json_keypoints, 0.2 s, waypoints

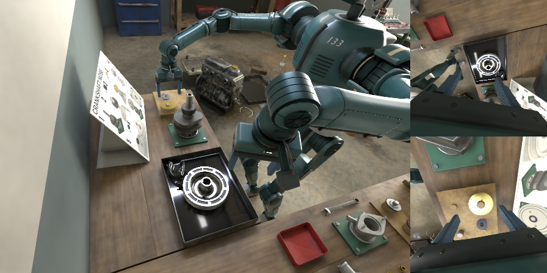R 574 -290 107, 0 0 -100, 100 9 0, 88. L 535 347 334, -9 -19 -98, 91 -42 0, 76. Base. Camera 762 573 699, -31 -65 -70, -94 33 11
{"right": {"points": [573.8, -290.1, 227.0, 519.9, -294.2, 107.0, 627.7, -284.8, 107.1]}, "left": {"points": [545.4, 369.3, 451.2, 578.5, 326.3, 333.9, 492.0, 366.8, 333.6]}, "base": [0.0, 0.0, 0.000]}

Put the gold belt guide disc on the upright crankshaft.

{"right": {"points": [574.6, -292.9, 215.3, 521.3, -297.1, 95.0, 629.1, -287.7, 95.6]}, "left": {"points": [545.4, 369.4, 451.0, 578.4, 326.5, 333.7, 491.9, 367.0, 333.4]}, "base": [0.1, 0.0, 0.000]}
